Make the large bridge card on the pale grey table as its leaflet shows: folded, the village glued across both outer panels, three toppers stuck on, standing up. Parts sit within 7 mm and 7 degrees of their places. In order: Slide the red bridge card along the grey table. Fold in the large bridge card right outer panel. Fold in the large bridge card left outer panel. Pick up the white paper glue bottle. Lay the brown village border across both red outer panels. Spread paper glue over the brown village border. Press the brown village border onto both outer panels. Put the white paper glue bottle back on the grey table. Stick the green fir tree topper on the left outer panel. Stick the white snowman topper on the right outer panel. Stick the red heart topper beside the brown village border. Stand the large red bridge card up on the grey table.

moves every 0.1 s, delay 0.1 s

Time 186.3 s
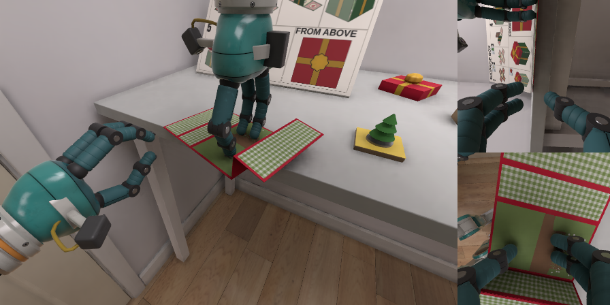C538 R503541308500600500549500587040t500471646i512528646m488528646e568448292 L468545307549500587500600500024t500521645i512480646m488480646e384525209 E508538

hold
hold
hold
Rt500496501
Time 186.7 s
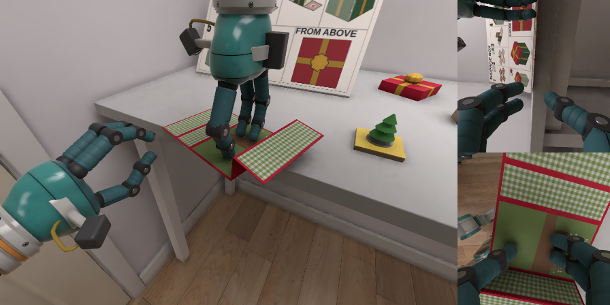C538 R503541307500600500549500587039t500471646i512528646m488527646e568448292 L468545307549500587500600500024t500521645i512480646m488480646e384525209 E508538

Rm500500501
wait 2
L501501499500501500500
Rm500501500 L503500498500503500500
L505500498500505500500
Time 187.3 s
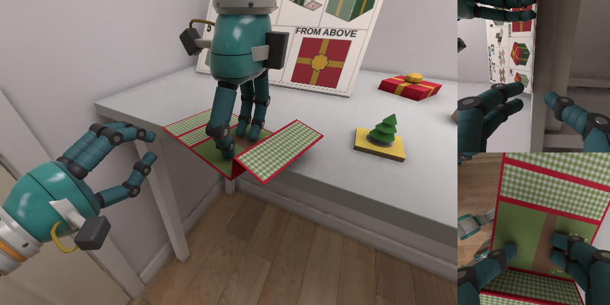C538 R503541307500600500549500587039t500471646i512528646m488526647e568448292 L468545307551500586500600500024t500521645i512480646m488480646e384525210 E508538

Rt500497500m500502500 L507500498500506500500
L508500498500507500500
Rm500502501 L509500498500508500500
Rm500503501 L510499498500509500500
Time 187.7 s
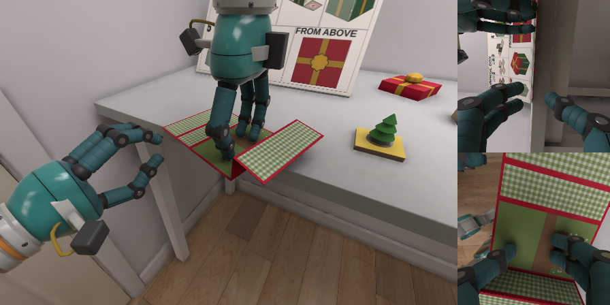C538 R503541307500600500549500587040t500470645i512528646m488527646e568448292 L471545306558500581500600500024t500521645i512480646m488480646e381523213 E508538

L509499499500510500500
L509500501500510500500
L508501502500509500500
Rm500503501 L508500502500506500500
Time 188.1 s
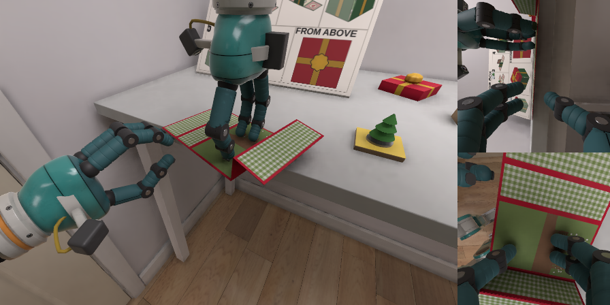C538 R503541307500600500549500587041t500470645i512528646m488527646e568448292 L476545305570500571500600500024t500521645i512480646m488480646e376518226 E508538

L508500502500503500500
Rt500498501m500504501 L509500504
L510500506
Ri500499501 L509500507
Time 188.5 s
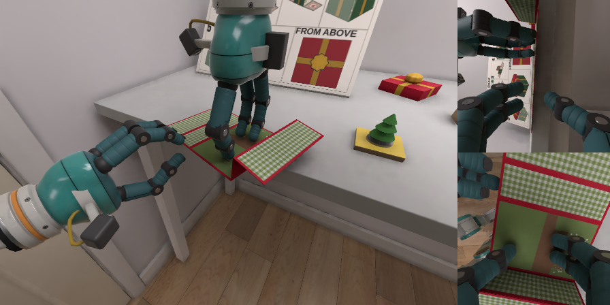C538 R503541307500600500549500587041t500470645i512528646m488527646e568448292 L480545307572500569500600500024t500521645i512480646m488480646e378520229 E508538

Rt500498501m500504501 L507501506
L505501505
Rm500504501 L503500504
Rt500499500
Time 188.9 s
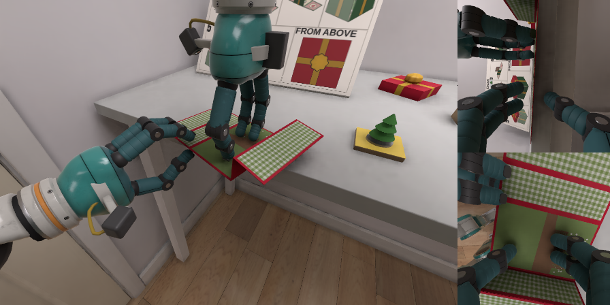C538 R503541307500600501549500587041t500470646i512528647m488528647e568448292 L482545309572500569500600500024t500521645i512480646m488480646e380523229 E508538

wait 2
Lt500496500i500504500m500504500
Ri500499500
Lm500504500
Lt500497500i500504500m500505500
